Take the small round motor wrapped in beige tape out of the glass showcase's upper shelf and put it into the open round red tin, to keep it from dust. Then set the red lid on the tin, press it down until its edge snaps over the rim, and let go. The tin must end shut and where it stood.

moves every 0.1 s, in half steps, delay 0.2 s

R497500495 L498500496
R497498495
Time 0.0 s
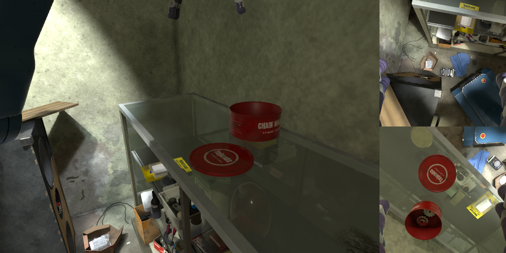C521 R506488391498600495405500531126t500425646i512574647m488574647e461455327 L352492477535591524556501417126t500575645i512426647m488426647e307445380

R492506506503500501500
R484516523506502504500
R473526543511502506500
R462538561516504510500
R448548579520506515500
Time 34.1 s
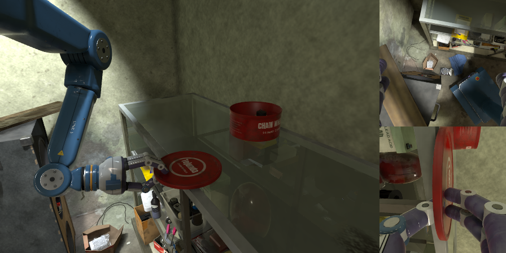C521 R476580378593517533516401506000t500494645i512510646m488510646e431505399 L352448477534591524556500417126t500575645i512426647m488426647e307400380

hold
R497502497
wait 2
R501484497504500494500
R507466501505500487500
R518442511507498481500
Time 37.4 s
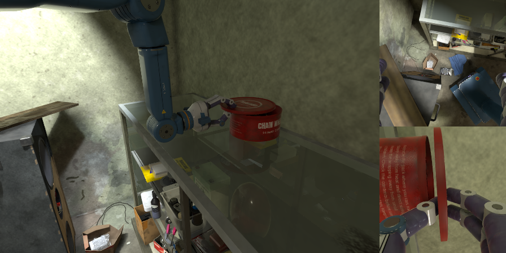C521 R527557430589495546495400498000t500495644i512510646m488510646e467480387 L352448477534591524556500417126t500575645i512426647m488426647e307400380

Rt500497500i500503500m500503500
R500496496t500495500i500505500m500505500
Rt500479500i500518500m500518500
Rt500476500i500519500m500519500
Rt500481500i500514500m500514500
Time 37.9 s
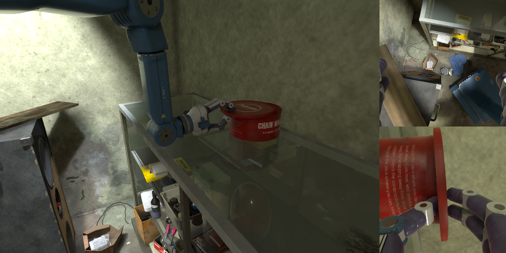C521 R526559430589495546495400498004t500491645i512513646m488513646e466482388 L352448477534591524556500417126t500575645i512426647m488426647e307400380

hold
hold
R497496495
R483496488499500503500
R467494480496500506500
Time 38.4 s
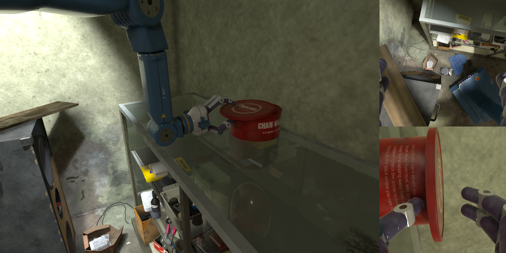C521 R526559430589495546495400498045t500468645i512530646m488530646e466481388 L352448477534591524556500417126t500575645i512426647m488426647e307400380

R460488474494500511500
R465478476493500514500
R479472483494502511500
R491472489493502510500
R499482494496500506500
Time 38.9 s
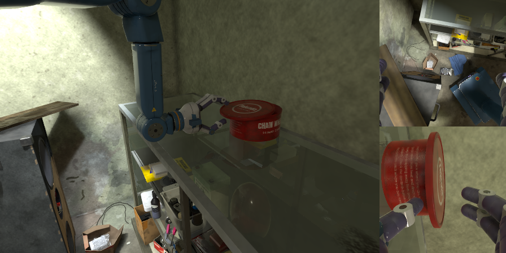C521 R519557427588503547503400501046t500468645i512530646m488530646e466474388 L352448477534591524556500417126t500575645i512426647m488426647e307400380

R503492497499500503500
R512496501
R521496508
R528494509
R530494508
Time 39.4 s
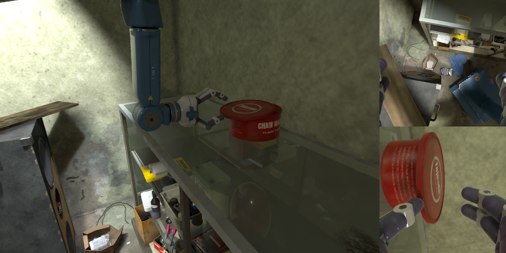C521 R518554426588509546508400504046t500468645i512530646m488530646e467468386 L352448477534591524556500417126t500575645i512426647m488426647e307400380

R528494507
R526496508
R520496506
R514496502
hold
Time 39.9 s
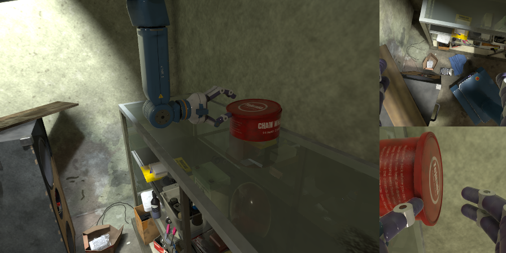C521 R526553430589509546508400504046t500468645i512530646m488530646e470468384 L352448477534591524556500417126t500575645i512426647m488426647e307400380

hold
hold
hold
hold
R502496495
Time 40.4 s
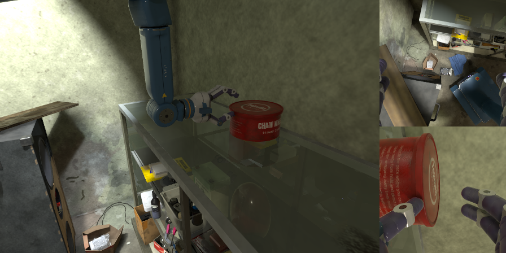C521 R528553431588509546508400504046t500468645i512530646m488530646e470468383 L352448477534591524556500417126t500575645i512426647m488426647e307400380

hold
hold
R502498495
hold
R499494494
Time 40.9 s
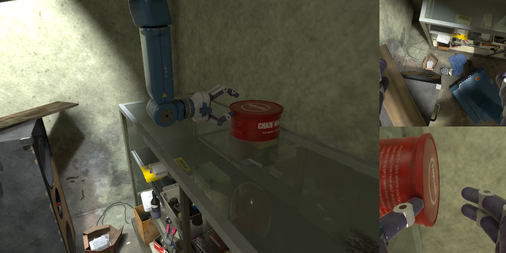C521 R528553431588509546508400504046t500468645i512530646m488530646e471468383 L352448477534591524556500417126t500575645i512426647m488426647e307400380

R493478490505500502500
R489460485511502506500i500501500m500501500
R495444485518506511500
R507438490525508517500t500497500i500503500m500503500
R515456500526512523500
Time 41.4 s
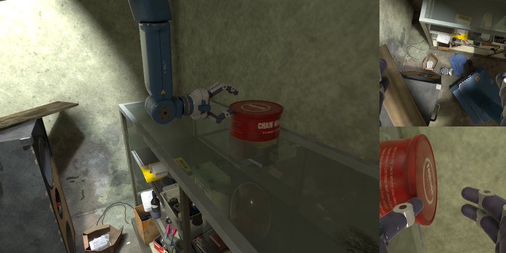C521 R527551430588509546509400502046t500468645i512530646m488530646e471464382 L353448477534591524556500417126t500575645i512426647m488426647e307400380

R521480503523516527500t500496500i500505500m500505500
R524494509522518529500
R522498510522520529500t500496500i500505500m500505500
R522498510521520528500
R522500505521518528500t500495500i500504500m500504500
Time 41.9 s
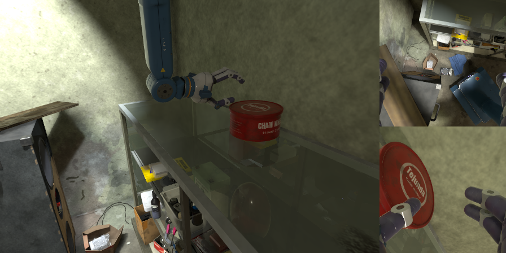C521 R530541431590519538529407477054t500464645i512535646m488535646e472453377 L352448477534591524556500417126t500575645i512426647m488426647e307400380

R522498505522518529500
R524498504522518529500t500496500i500504500m500504500
R525500506521518528500
R525500506521518528500t500496500i500505500m500505500
R524500504520520530500 L497494495
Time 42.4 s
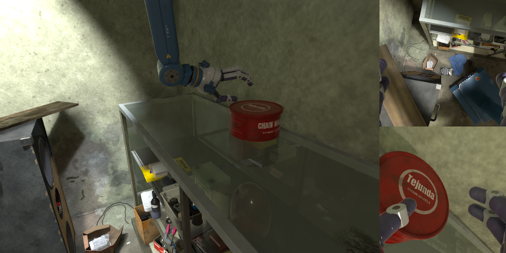C521 R535542434589535529545424454064t500459645i512540646m488540646e471449376 L352448477534591524556500417126t500575645i512426647m488426647e307400380

R523498503520520530500t500495500i500505500m500505500
R525498502522518529500
R524498500521518528500t500496500i500504500m500504500
R524500500521520528500
R522500501520520528500t500496500i500504500m500504500
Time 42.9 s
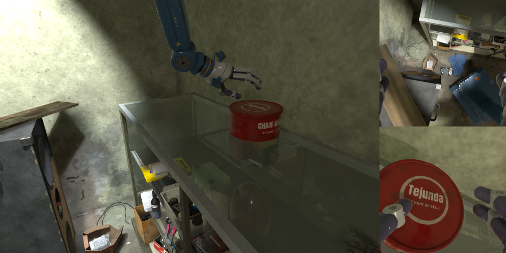C521 R541543437583551524553445435074t500454645i512545646m488545646e473447373 L352448477534591524556500417126t500575645i512426647m488426647e307400380

R522502501520518530500
R522502499522518529500t500496500i500504500m500504500
R521504497521518528500i500503500m500503500
R516510497519518527500t500497500i500503500m500503500
R508528494513512518500
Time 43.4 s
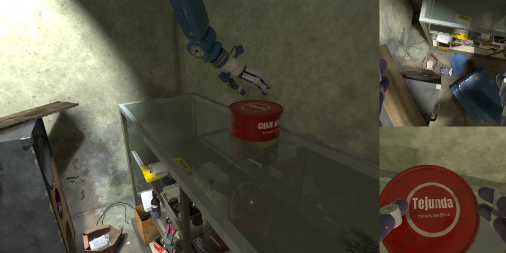C521 R547545440569568523551476417085t500448645i512550646m488550646e475448371 L352448477534591524556500417126t500575645i512426647m488426647e307400380

R499546489509506509500
R496546486
R495534485
R492522484
R492516482
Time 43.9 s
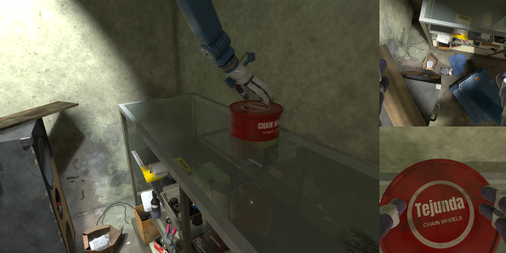C521 R550553442561575525546492411090t500446645i512553646m488553646e477455373 L352448477534591524556500417126t500575645i512426647m488426647e307400380

R492522482
R493526481496500500500
R493528481
Rt500499501m500498501
Rt500498501
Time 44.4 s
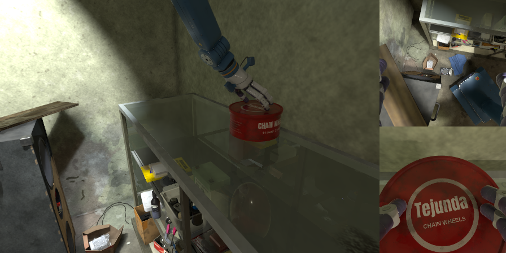C521 R550555443561575526545493411090t500447645i512553646m488554646e477458374 L351448476535591524556500417126t500575645i512426647m488426647e307400380

hold
Rm500496501
Rt500497500
hold
R495520480t500496500m500495501
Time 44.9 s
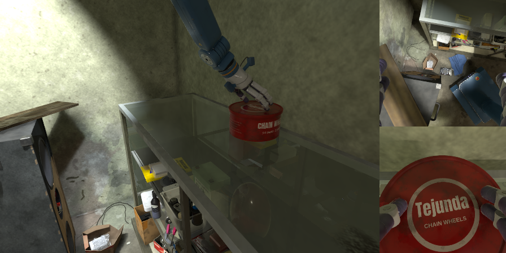C521 R550555443561575526546494411089t500448646i512553646m488555646e477458374 L351448476535591524556500417126t500575645i512426647m488426647e307400380

R495512480
R495506480m500495501
R495502480t500496500m500495501
R493496481
R494492483
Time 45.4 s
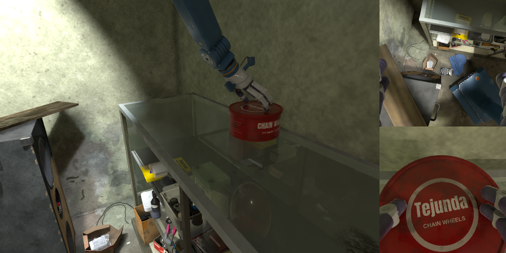C521 R550555442561575525545493411090t500446646i512553646m488554647e477457373 L352448476535591524556500417126t500575645i512426647m488426647e307400380

R492482484m500499500
R492470484t500501500m500502499
R489450481t500502500m500503499
R480432476500502500500t500503500
R455424464503502505500
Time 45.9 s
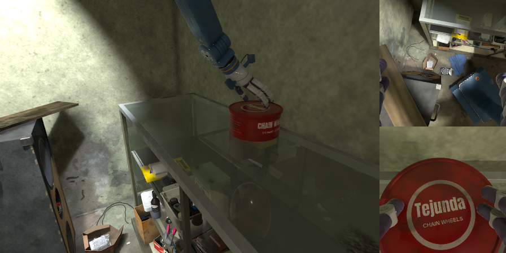C521 R550552442561575525546492412091t500443646i512553646m488550647e477454372 L353448477534591524556500417126t500575645i512426647m488426647e307400380

R434428451505502511500m500501500
R430440448506502513500
R442454454504502509500
R465476468501502506500
hold
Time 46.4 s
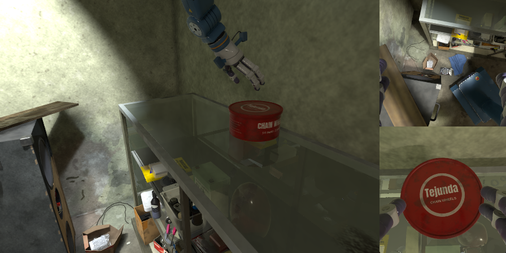C521 R539535436556578528546498411090t500446646i512553646m488553646e478438358 L352448477534591524556500417126t500575645i512426647m488426647e307400380

hold
hold
hold
hold
hold
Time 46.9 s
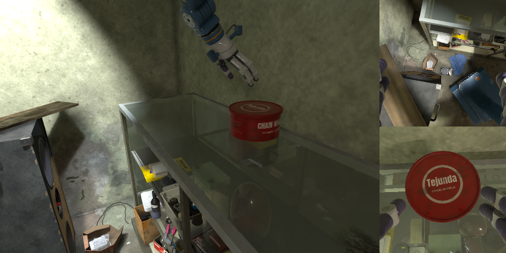C521 R535532434554579528546500411090t500446646i512553646m488553646e478435353 L352448477534591524556500417126t500575645i512426647m488426647e307400380

hold
R497500488
hold
hold
hold
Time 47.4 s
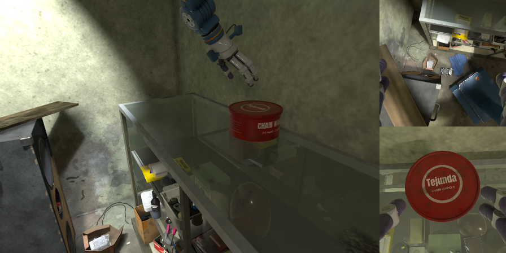C521 R535532434554579528546500411090t500446646i512553646m488553646e478435353 L352448477534591524556500417126t500575645i512426647m488426647e307400380

hold
hold
hold
hold
hold
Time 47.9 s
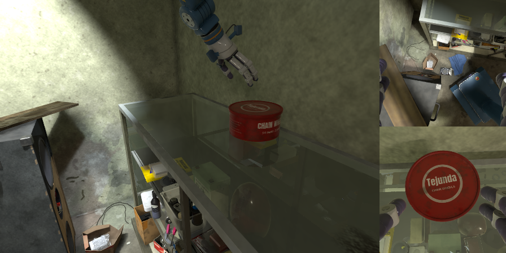C521 R534532434554579528546500411090t500446646i512553646m488553646e478435353 L352448477534591524556500417126t500575645i512426647m488426647e307400380

hold
hold
hold
hold
hold
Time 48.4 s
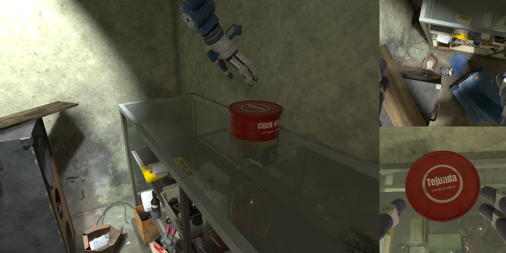C521 R534532434554579528546500411090t500446646i512553646m488553646e478435353 L352448477534591524556500417126t500575645i512426647m488426647e307400380

hold
hold
hold
hold
hold
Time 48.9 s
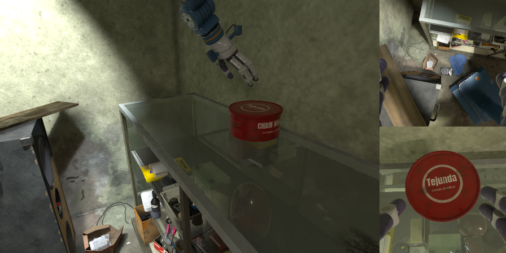C521 R534532434554579528546500411090t500446646i512553646m488553646e478435353 L352448477534591524556500417126t500575645i512426647m488426647e307400380

done
